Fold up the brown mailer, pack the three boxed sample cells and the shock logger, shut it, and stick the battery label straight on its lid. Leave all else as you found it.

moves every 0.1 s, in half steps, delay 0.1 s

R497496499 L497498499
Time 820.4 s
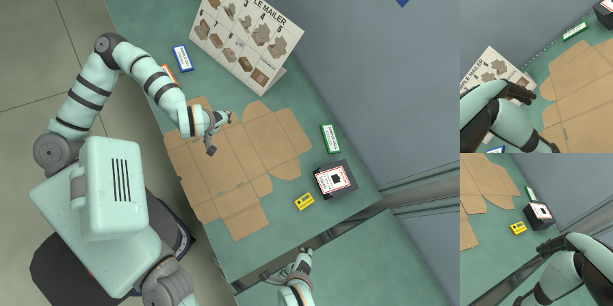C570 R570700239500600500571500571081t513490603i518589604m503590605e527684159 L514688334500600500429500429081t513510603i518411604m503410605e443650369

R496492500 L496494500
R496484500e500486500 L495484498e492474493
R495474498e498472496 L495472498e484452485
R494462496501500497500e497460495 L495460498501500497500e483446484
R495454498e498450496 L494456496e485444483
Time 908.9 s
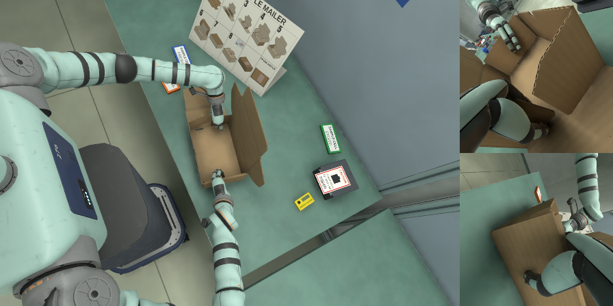C570 R523734303530589535466476591025t515536601i518587604m503560603e517665204 L517737361509600503474500597000t509470604i515460604m504459604e441677376

Rt499491501m501490496 Lt503484495i502510496
Rt500490501m500490495
Rt500495500m500492496 L500498500
Rt501501500m500492496
Rt501505500m501491495
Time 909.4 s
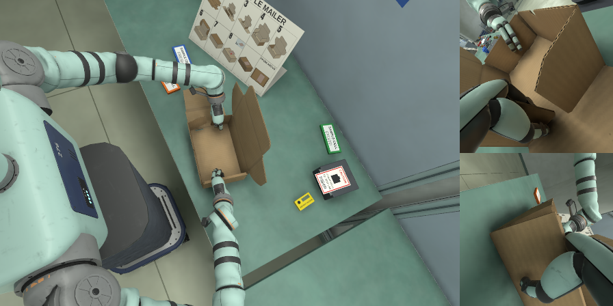C570 R522735304529588537465474590029t515526602i518586604m503551599e517666204 L517737361509600502474500597000t509470605i517460605m504458604e441677376

hold
Rt501507499m501491495
Rt501510498
Rt501513497
Rt502516495
Rt502517493
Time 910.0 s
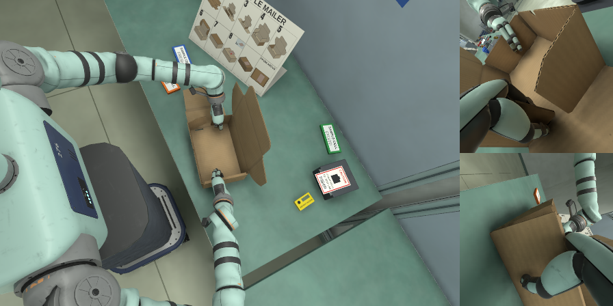C570 R523735304530588537465474590026t516530603i518586604m505551600e517666204 L517737361509600502474500597000t509470605i517460605m504459604e441677376

Rt501516494
R502516495
R502506495
R503498496
R501492497
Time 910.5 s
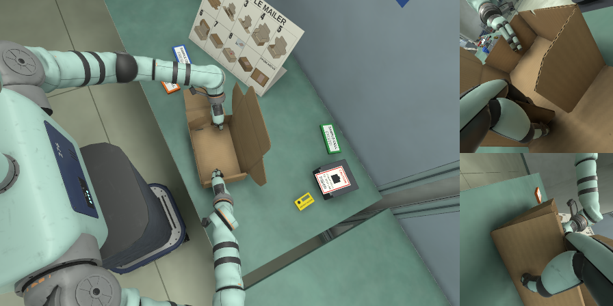C570 R523735304530588536465475591024t516531603i518586604m505550599e517666204 L518737361509600502474500597000t509470605i517460605m504458604e441677376

Rt498502498
Rt498504496 Lt502484494m500502499
R497496499t498504495
Rt498507495i500499500m499491494
Rt499511494i500498500m499490493
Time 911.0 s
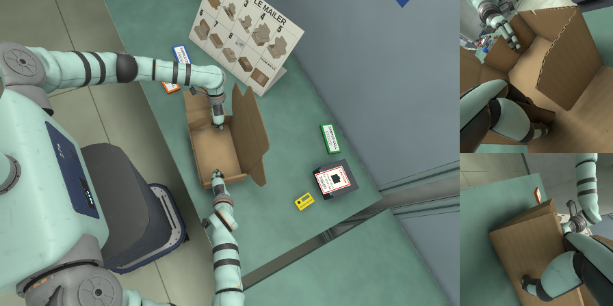C570 R523734303532587537465475590026t515529601i518586604m505548599e516666202 L518737361509600502474500597000t508470604i517461605m504458604e440677376

Rt500515495m499490493
R497496499
R495494498
Rt499506501
Rt499508500
Rt500511499
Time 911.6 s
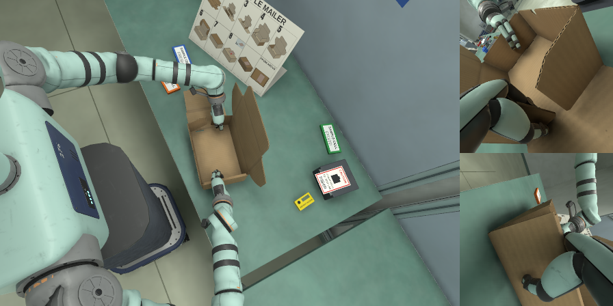C570 R523733303532587537464475590024t514529602i518584604m505548599e516666202 L518737361509600502474500597000t508470604i517461605m504458605e440677376

Rt501515496i500499500
Rt501518494
Rt498500499i499491501m501506501
Rt496483499i499482501m501509499
Rt496482499i500482501m501508498
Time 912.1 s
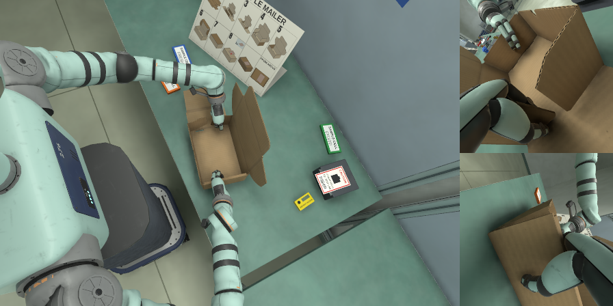C570 R523733303532587537465475590023t514530604i518581605m506550599e516666202 L518737361509600502474500597000t508470604i517461605m504458604e440677376

Rt497481499i500482499m501508498
R497498499t498489499i500494499m500509498
Rt499498500i499501500m500511500
Rt500504501i499506501m501510502 L498498501500500500500t504485495m500505498
Rt500506501i499508500m501504502
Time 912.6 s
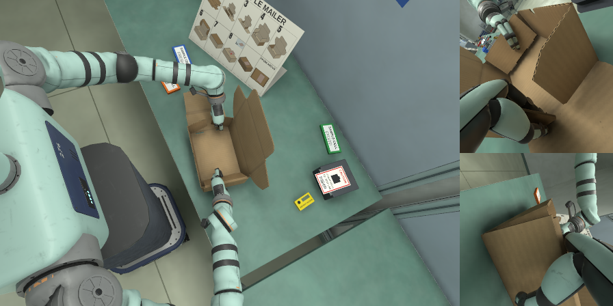C570 R523733303532587537465475590043t510510603i518564605m507567597e516666202 L518737361509600502474500597000t508470604i517461604m504457605e440677376

Ri499507500m500499502 L497496499
Ri500504500
Ri501498500
Ri501494500
hold
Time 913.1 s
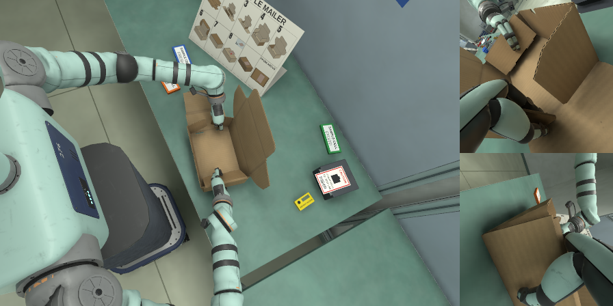C570 R523733303532587537465475590042t510515604i517571605m507568600e516666202 L518737361509600502474500597000t508470604i517461604m504457605e440677376

hold
hold
R496498497
hold
hold
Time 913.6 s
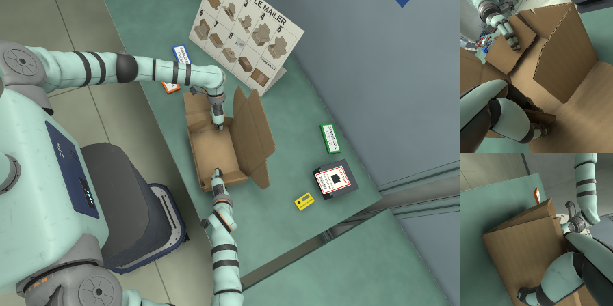C570 R522733303532587537465475590040t510515604i518567606m507567600e516667202 L518737361509600502474500597000t508470604i517461604m504457605e440677376

hold
R499498494
R499498489
R500498487
R500498487
Lt505485495m500506496
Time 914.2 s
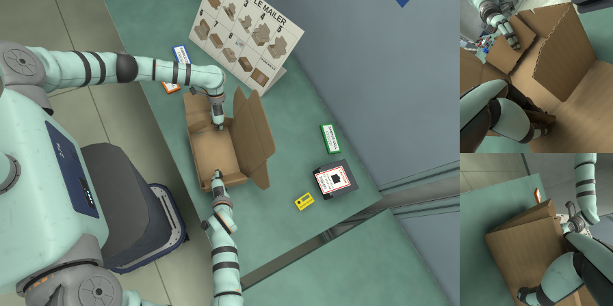C570 R523733301532587537465475590040t510515604i518568606m507567600e516666200 L518737361509600502474501597000t508469604i517461604m504456605e440677376

hold
hold
Rt501512501i500488500m497492503
Rt502519499m496492503
Rt505529491m498485494
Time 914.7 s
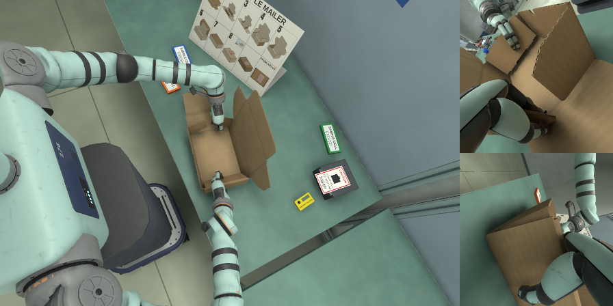C570 R523733301532587537465475590029t511523605i518565606m504563603e516666200 L518737361509600501474501597000t508469604i517461604m504456605e441677376

Rt506531487i500491499m499485494
Rt506531485m500485494
R497496499t506530484m500485494
Rt505530483 L498498501
Rt505529484
Rm501484493
hold
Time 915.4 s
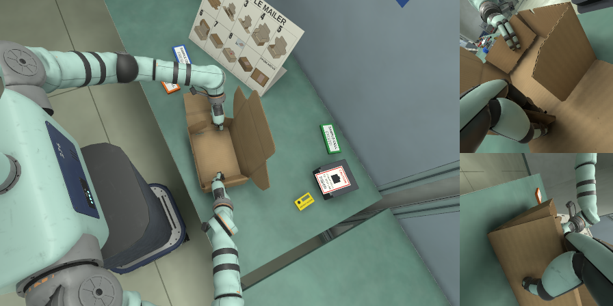C570 R523734300532587537464475590023t512528603i519566606m503562602e516665200 L518737361509600502474501597000t508469604i517461604m504456605e441677376

hold
hold
hold
R498494501
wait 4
R497498499
R497500499
R497504499
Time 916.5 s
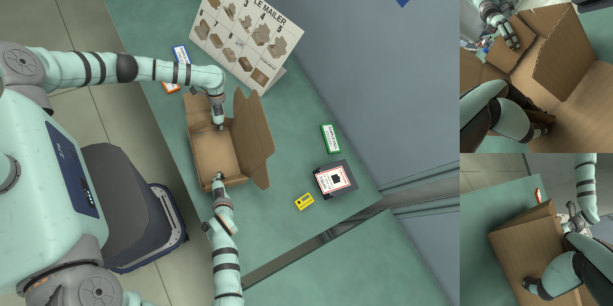C570 R523734301532587537464475590023t512528603i519566606m503562602e516665200 L518737361509600502474500597000t508469604i517461604m504456605e440677376

R499508498
R499514498
R499520498
R499526498
hold
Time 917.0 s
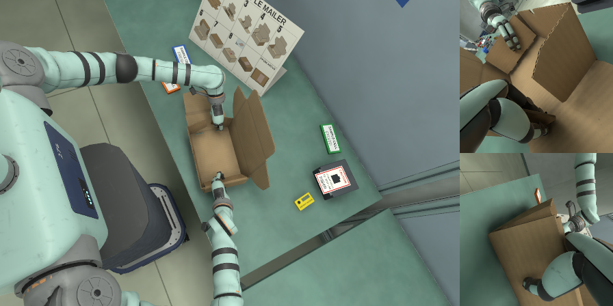C570 R523734301532587537465475590023t511528603i518566606m502562601e516666200 L517737361509600502474500597000t508469604i517461604m504456605e441677376

hold
R501526497 Lt506486495m500507497
hold
R501526497500500496500
hold
hold
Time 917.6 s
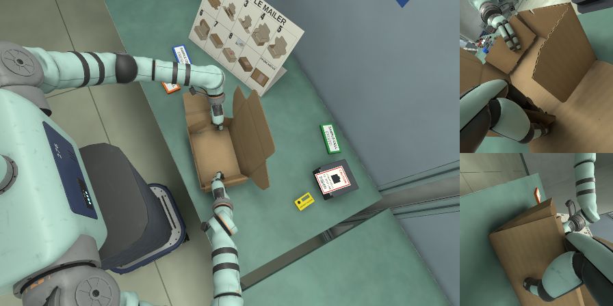C570 R523734301531588537466474590023t510529603i518566606m502562601e516666201 L517737361509600502474500597000t508470604i517461604m503457605e441677376

Rt502511496
Rt499493500
Rt499491500
Rt499492500
Rt500496500
Rt501503500
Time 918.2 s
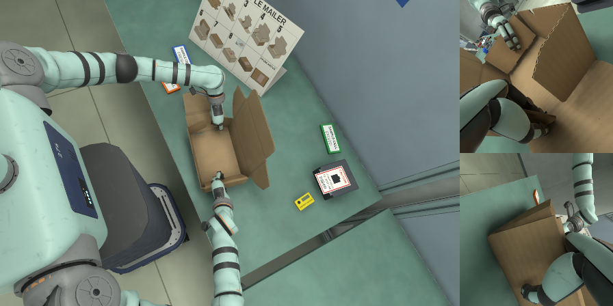C570 R522734301530587539465472590029t508520603i518563606m502560600e516665201 L517737361509600502474501597000t508470604i517461604m503457605e441677376

hold
hold
hold
R503516492
R503508492
R504500494
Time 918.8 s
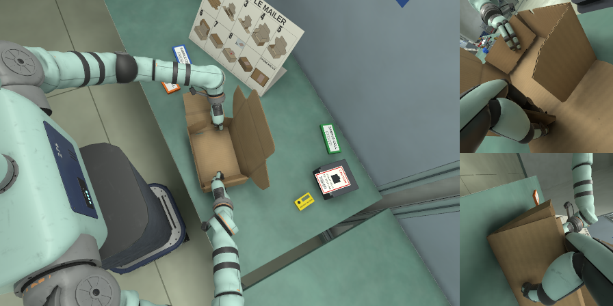C570 R522734301530587539465473589026t509522603i518563606m502560600e516665201 L517737361509600502474501597000t508470604i517461604m503457605e441677376

R503494492
R501494493t500504500
Rt501510499i500494499m501489494
Rt501512498i500493499m501489494
Ri500492499 Lm501509495
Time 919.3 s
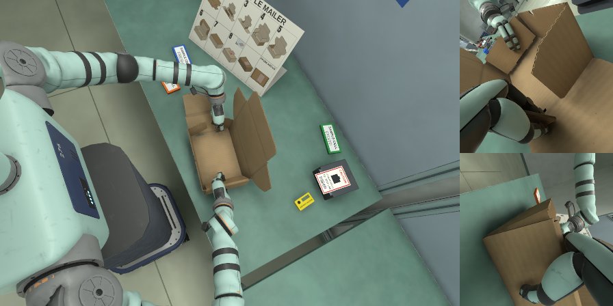C570 R523733301532587537465475590025t510520604i518559606m503556600e516666200 L518737361509600501475501597000t508469604i517461604m503455605e441677376

Rt499499500i500506500m500502499
Rt499494500i500511499m500511500
Rt498490500i499509499m501511500
Rt499492500i499510498m502511500
Rt500498500i499505499m501510500
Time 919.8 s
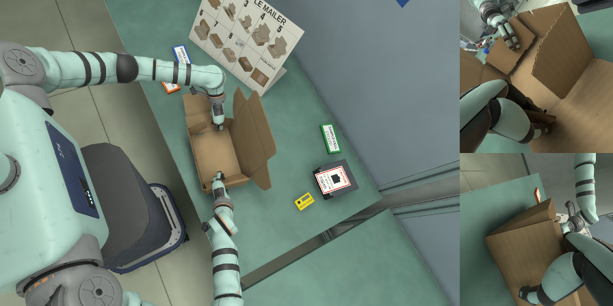C570 R523733300533587537465475590039t509515604i518568605m503565600e515666200 L518737361509600501475501597000t509469604i517461604m505456605e441677376

Rt500503500i500498500m499503500
Ri500492501m499498500
hold
hold
hold
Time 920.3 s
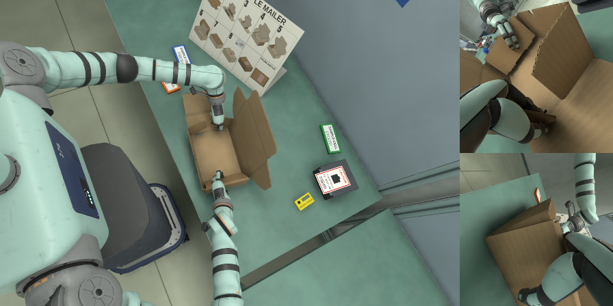C570 R523733300533587537465475590042t508515604i518568605m503569600e515666200 L518737361509600502474501597000t509469604i517461604m505456605e440677376

hold
R501498497
R504498494500498500500
R506498493
R505496496500498500500
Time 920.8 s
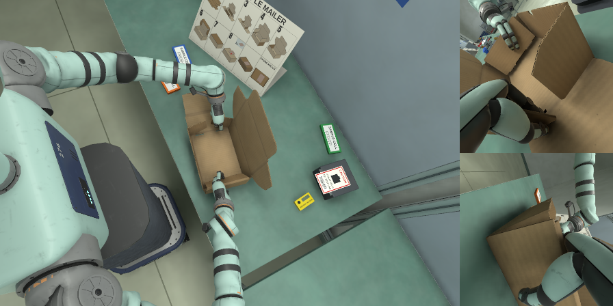C570 R524733300532587537464475590041t508515604i518568606m503569600e516664200 L518737361509600502474501597000t509469604i517461604m505456605e440677376

R503496496
hold
hold
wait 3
L497496499500500500500
R499498498500498500500
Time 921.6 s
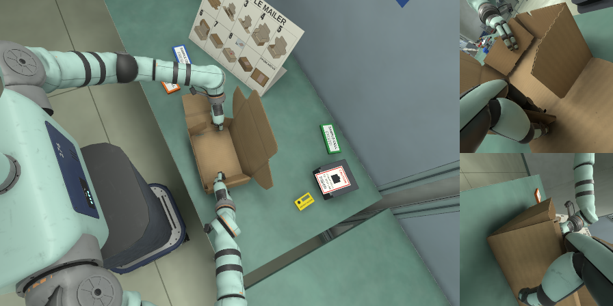C570 R525733299532587537464475590041t508515604i518568606m503569600e517663200 L518737361509600502474501597000t509469604i517461604m505456605e440677376

hold
hold
hold
Rt502512500i500501500m500492503
Rt504521498
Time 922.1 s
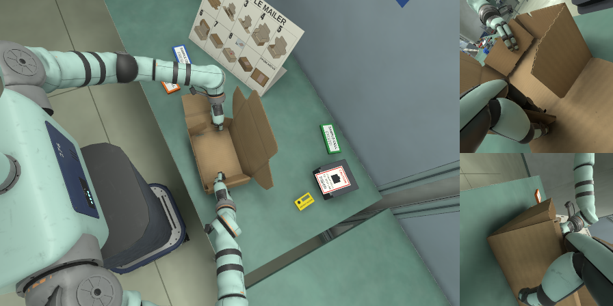C570 R525733299531587538463475589038t509517604i517568606m503567601e518662200 L518737361509600501475501597000t509469604i517461604m505456605e440677376

Rt506530491m501485495
R497498499t506529488i500487500m501485494
Rt507529484i501488500
Rt507528482i501483496
Rt507528481i502482496
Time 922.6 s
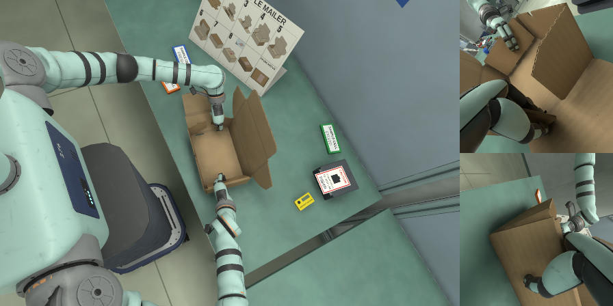C570 R525733299532587537463475590018t513533602i519565606m504563601e518662200 L518737361509600501475501597000t509470604i517461604m505457604e440677376

Rt506528482i501483497
hold
R497496499
hold
Rt504527483
R497496499 L499500498
R496492497 L501508493
R496488495 L502516486502498499500
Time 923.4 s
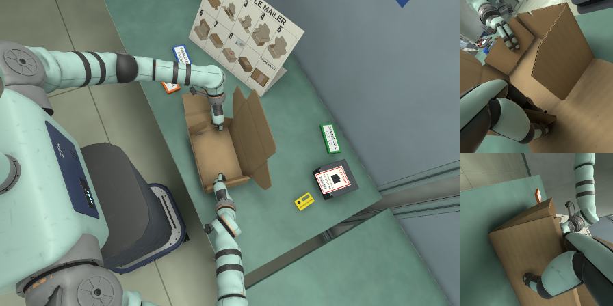C570 R525733299532587537463475590018t514533602i521564606m504562601e517662200 L518738361509600501474501597000t509470604i517461604m505457604e441677376

R497486495 L503520483
R498484496 L501526484503498501500t506486496m499506498
R499484498 L501526488t505484495i500507497m499504500
R502484499 L499526494
R504486498
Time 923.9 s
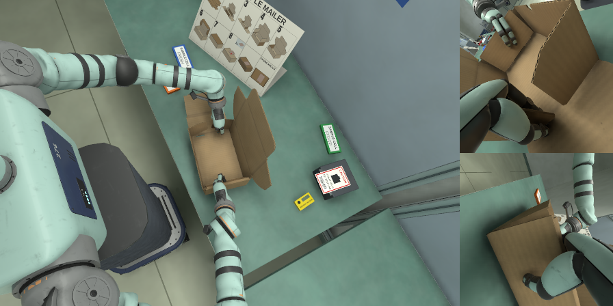C570 R524731298533587536464477590018t514532602i521563606m504561601e518661199 L519738358510600503473500596000t508471604i518461604m504457604e442678374

R501488497
R499490498
hold
hold
Rt497494500i500502500m500510499
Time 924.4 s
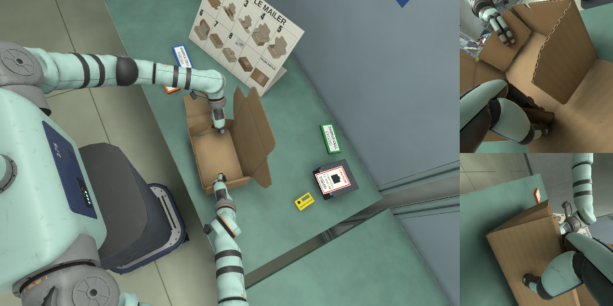C570 R524729298533588535464477590018t514532602i521562606m504561601e518660199 L519738358510599502473500596000t508470604i520461604m503457605e442678374

Rt495482500i500503500
Rt496482500i500503500m501510498
Ri500501500m500505500
Rt499496500i500498500m500499501
Rt500504500i500494499m500497501
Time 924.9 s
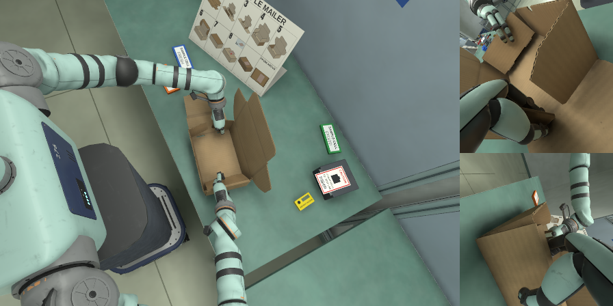C570 R524729298532587538463475589043t509514602i521566606m504571600e518659198 L519738358510599504473499596000t508471604i519462604m503457605e442678374

Rt500506500i500492499
Ri500491499
Rt500503500i500492499
Ri499494500
Ri499498500
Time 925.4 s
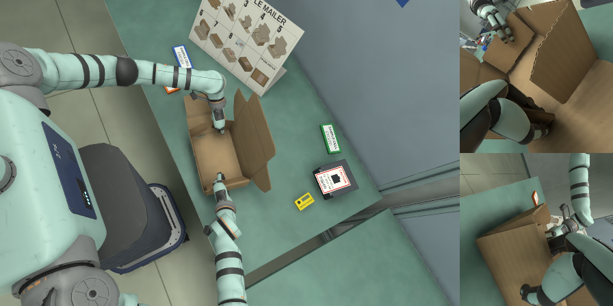C570 R524729298532587538463475589032t510520602i522560606m504569601e518659198 L519738358510599504473499596000t508470604i519462604m503457605e442678374

Ri498502501
R504500500i498505501
R504508500i499507500
R504516500i500507499
R504520498i502503499
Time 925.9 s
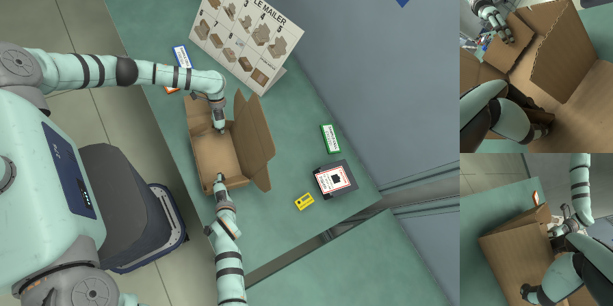C570 R524730298532587538463475589036t510520602i520568606m504569601e518660199 L519738358510599504473499596000t508471604i519462604m503457605e442678374

R504518498i503498499
R504512500i503491499
Ri501487499
Ri499487499
Ri497489500
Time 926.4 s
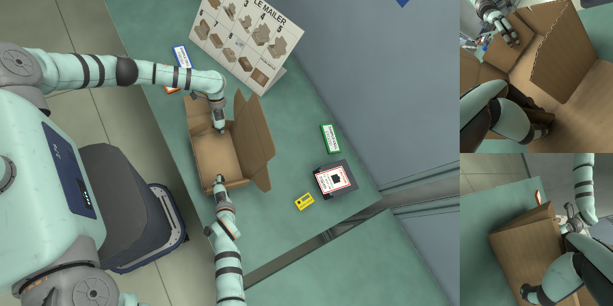C570 R524733298532587538463475589033t510520602i524562606m504569601e518662199 L519738358510599504473499596000t508470604i519462604m503457605e442678374

Ri496491500
Rt500501502i494497499m499492503
Rt501511502i495501499
Rt503521496i497502499m500485495
Rt505528490i499493499m500485494
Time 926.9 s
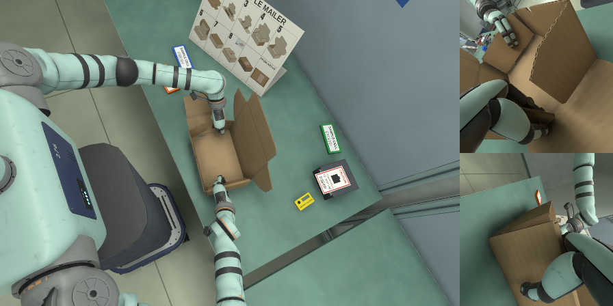C570 R524733297532587538463475589024t510525604i518563606m503562603e517662199 L519738358510599504473499596000t508470604i519462604m503457605e442678374

Rt507529485i501492501m500485493
Rt507529483m500486493
R502496504500500500500t507529482m501486493
hold
hold
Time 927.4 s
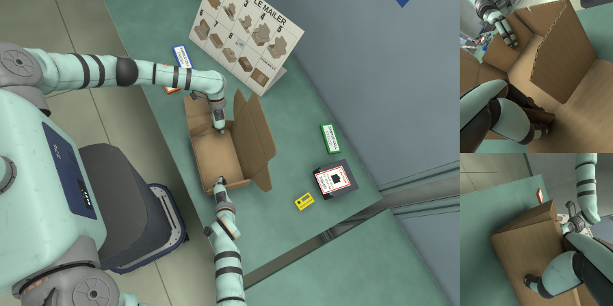C570 R525733297533587536463477590012t512533602i519558607m504556600e518662199 L519738358510599504473499596000t508470604i519462604m503457605e442678374

hold
R499498503 L501512493
R499500503 L503500488
R499502503 L503494488496502502500
R498504501 L501492493
R496510500 L498492496
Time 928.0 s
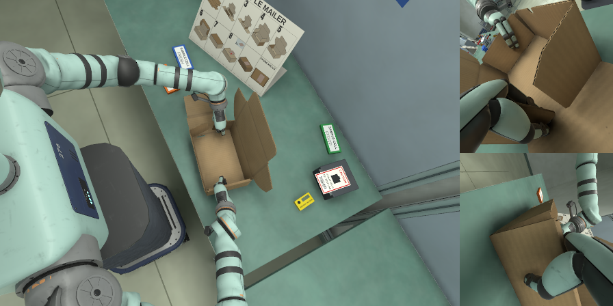C570 R525734297533588536464477590011t512533602i519558607m504556600e517662199 L520738356508600503474500596000t510470605i520461604m503459605e442678374

R496516502
R496522502
R496528502
R496528502 L500500500
R498528501
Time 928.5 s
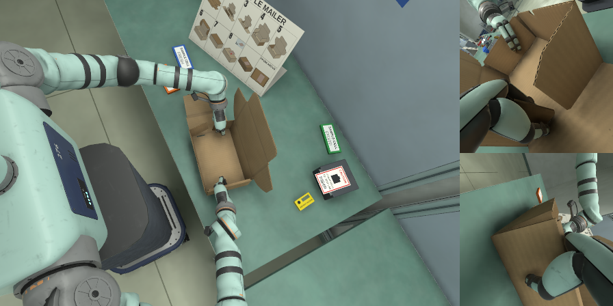C570 R525734297532588536464476590010t511533601i519557607m504555599e517662200 L519737356509600502473500596000t510471605i520461605m503459605e442677374

hold
R498528501 Lt503483494m500502498
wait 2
Rt500494501
Rt500492501
Rt500490500
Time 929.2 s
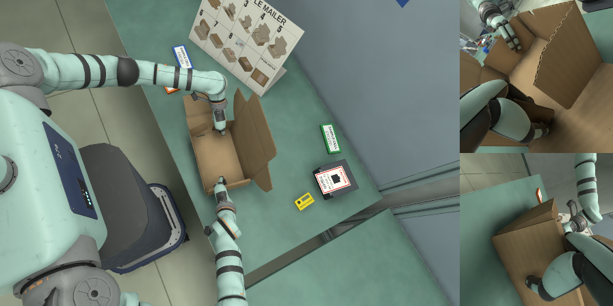C570 R525734298530588536464475590012t509530602i518556607m504554599e518662200 L519737356509600502473500596000t510470605i520461605m503458604e442678374

Rt500495499 Lt502484494i496508496
Rt501501499i500499500
Rt501505500m500492496
Rt501506500m500492495 Lt503485495i500511495
Rt501509500
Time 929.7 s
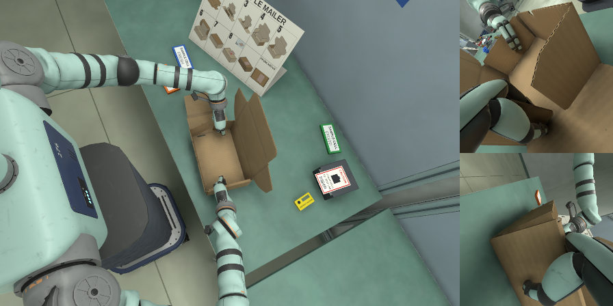C570 R524735298529588537464474589015t510525602i518554607m504550597e518661201 L519737356509600502474500596000t508469604i515460605m503458605e442678374

Rt502514498
Rt502515497 Lt502485495i496508496
Rt502514496i500499500
Ri500497500
R503524496i500496500 Li500510496m501502499
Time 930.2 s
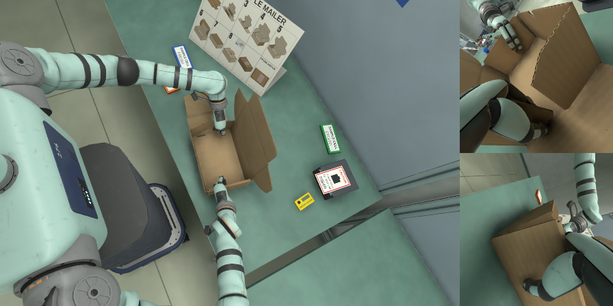C570 R524735298529589536464475590012t510528603i518553607m503551597e518661201 L519737356509600502474500596000t507469604i516460605m503458605e442678374

R503516496
R502508495
R502498495 Li495508496
R500492496
R499492498
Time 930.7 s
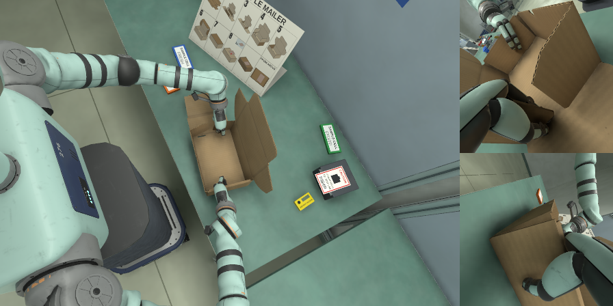C570 R525734298530588536464476590011t511527603i519552607m503551598e518661200 L520738356508600502473500596000t508469604i518460605m504457605e442678374

hold
Lt505486495i501511495
hold
R498496501
Li496508496
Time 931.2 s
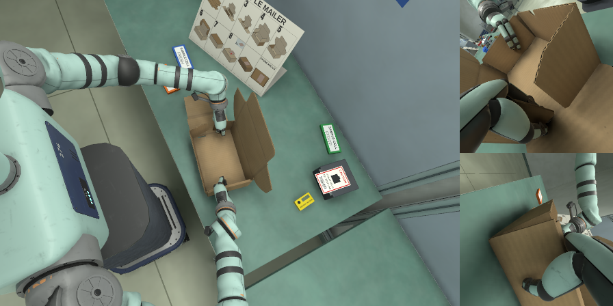C570 R525733298532588537463476590011t511527603i519551607m503551598e517662199 L520737356509600502473500596000t509469604i521461604m504457605e442678374

Li495506497
R498496501 Lt502486495i496508496
R499496503
Li500510495
hold
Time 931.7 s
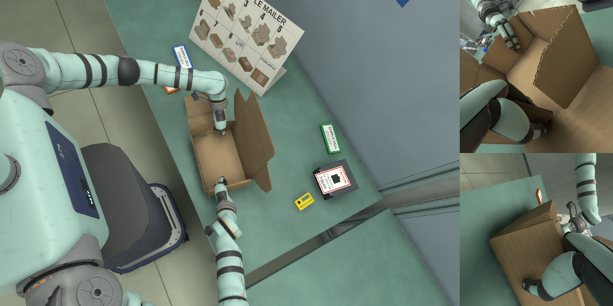C570 R525733298532588537463476590011t511527603i519551607m503551597e518662199 L520737356508600502474500596000t507469604i516460605m504457605e442678374

hold
Rt497488500i500511501m500508498
Rt496481499i499508500m501509499
R497498499t497480500i499508500m501512502
Rt499488499i499508499m501515504
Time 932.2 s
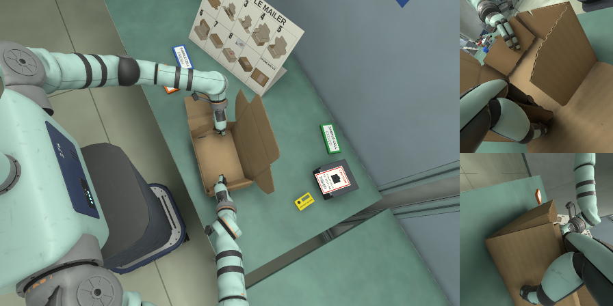C570 R525733298532587537463475590036t508512603i518560607m504560597e518662199 L520738356508600502474500596000t507468604i518461604m504456605e442678374

Rt500499500i500508499m500510503
Rt500506500i501508498m499504501
Rt500507501i503504499m499499500 Lt505487496i498508497m499505498
Ri503498500
Rt500503500i502491501m500498500
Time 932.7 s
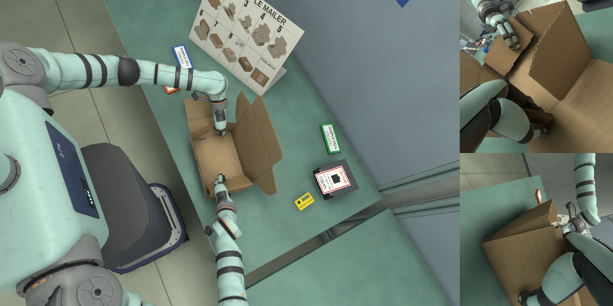C570 R525733298532587537463475590043t508513604i520570606m503568600e517662199 L520738356508600502474500596000t507469604i517461604m503456605e442678374

Rt501504500i501492502m500499500 Li500510495
Rt502505500i499492501
Rt503506500i497491500
Rt503506500i495489499 Li501511495m501504499
Rt504507499i495489498
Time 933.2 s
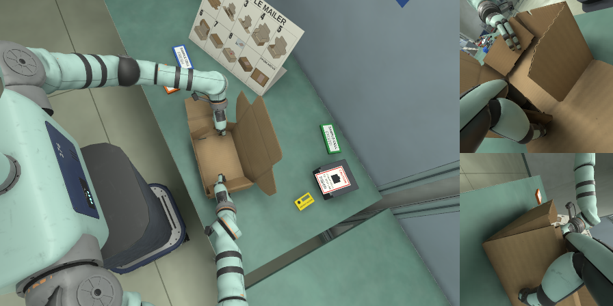C570 R525733298532587537463475590038t508515604i519563608m503567600e517662199 L520738356508600502474500596000t506469604i515461604m503456605e442678374

Rt504507499i496493498
R497500499 Li499508497m500504498
hold
hold
R504498494
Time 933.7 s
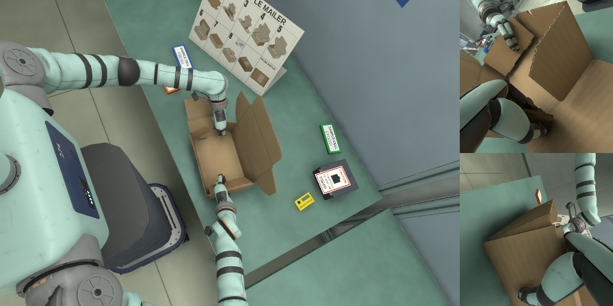C570 R525733298532587537463475589036t509516604i514562607m503567600e517662199 L520738356509600502474501596000t507469604i518462604m503456606e442678374

R508498489
R512498488500498500500
R512498488
R506498490
Rt500495501i506499500
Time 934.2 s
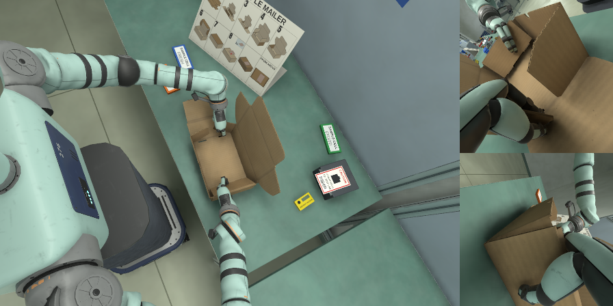C570 R528733295531587538462475589035t511518604i514564607m503567600e519659199 L520737355509600501474501597000t507468604i518462604m503455606e442678374

Rt500491501
Rt499490501i506497500
Rt501505501i503502499m500492503
Rt502518500i499502498
Rt504530494m500485494
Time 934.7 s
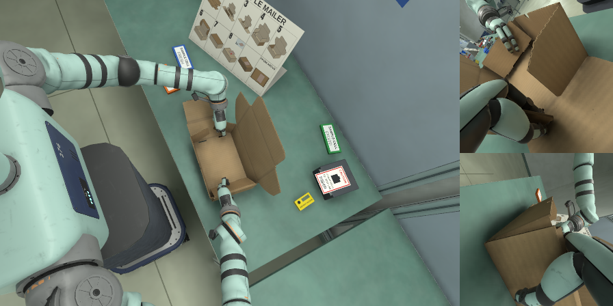C570 R528733295531587538462475589035t512518605i520568606m503563603e519659199 L520737355509600501474501597000t507468604i518462604m503455606e442678374

Rt505531489i498493499m500492502
Rt505532486i500492501m500491501
Rt505531485i500483497m500488499
Rt505530483
Rt504530483
